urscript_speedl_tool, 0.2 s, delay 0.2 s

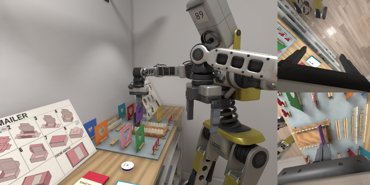R -2 266 1024, 0 100 0, -94 0 35, 1. L 192 189 508, 0 100 0, 27 0 -96, 110. Base. Camera 441, 0 17 98, 100 2 0

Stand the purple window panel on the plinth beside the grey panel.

speedl(in_tool([-0.001, -0.001, 0.012, 0.00, 0.00, 0.00]), a=5) # right
rq_move(255) # right
speedl(in_tool([0.000, 0.000, 0.000, 0.00, 0.00, 0.00]), a=5) # left
rq_move(0) # left
set_base([0.000, 0.000, 0.00])
